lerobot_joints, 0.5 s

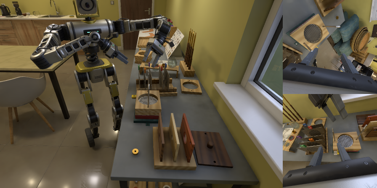R joints 75 22 -69 111 71 -62 15, 423 99 318, 25 71 -66, 94 -34 -1, 46. L joints 104 59 -100 92 -58 60 39, 518 205 316, 23 -59 -78, 13 -77 62, 75. Torso joints 436. Base. Camera 1241 -235 653, -74 40 -55, 47 88 0
{"right_j1.pos": 75.1, "right_j2.pos": 22.5, "right_j3.pos": -68.7, "right_j4.pos": 110.5, "right_j5.pos": 70.6, "right_j6.pos": -61.6, "right_j7.pos": 15.0, "right_grip.pos": 42, "left_j1.pos": 104.0, "left_j2.pos": 58.8, "left_j3.pos": -100.3, "left_j4.pos": 92.1, "left_j5.pos": -57.7, "left_j6.pos": 60.5, "left_j7.pos": 38.7, "left_grip.pos": 68, "t1.pos": 436.3, "forward.pos": 0.0, "left.pos": 0.0, "turn_left.pos": 0.0}

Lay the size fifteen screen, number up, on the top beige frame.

{"right_j1.pos": 74.0, "right_j2.pos": 2.1, "right_j3.pos": -77.2, "right_j4.pos": 104.5, "right_j5.pos": 52.5, "right_j6.pos": -65.3, "right_j7.pos": 33.6, "right_grip.pos": 42, "left_j1.pos": 95.7, "left_j2.pos": 71.8, "left_j3.pos": -95.4, "left_j4.pos": 85.0, "left_j5.pos": -39.4, "left_j6.pos": 63.3, "left_j7.pos": 29.6, "left_grip.pos": 68, "t1.pos": 436.7, "forward.pos": 0.0, "left.pos": 0.0, "turn_left.pos": 0.0}
